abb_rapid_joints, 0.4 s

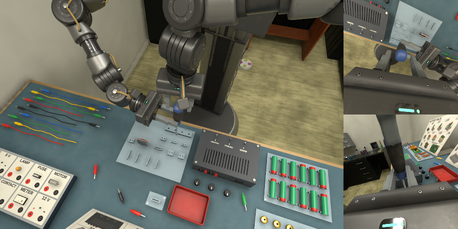R joints 72 26 -116 89 18 31 -112, 495 44 170, -11 99 -10, 99 11 0, 27. L joints 113 7 -110 101 -67 19 22, 493 51 251, -1 -3 -100, 32 -95 2, 51. Torso joints 781. Base. Camera 777 200 719, -45 -28 -85, -50 86 -2
T_ROB_R: MoveAbsJ [72.1,26.2,-115.7,88.9,17.5,31.4,-111.9], vmax, fine, tool0;
T_ROB_R: g_MoveTo 26.6;
T_ROB_L: MoveAbsJ [112.6,7.2,-110.3,100.7,-67.3,19.1,22.0], vmax, fine, tool0;
T_ROB_L: g_MoveTo 50.9;
Set_torso [780.5];
Set_base [0.0,0.0,0.0];

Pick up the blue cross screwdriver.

T_ROB_R: g_MoveTo 0.3;
T_ROB_L: MoveAbsJ [108.3,6.9,-112.1,100.2,-65.6,14.4,21.5], vmax, fine, tool0;
T_ROB_L: g_MoveTo 57.9;
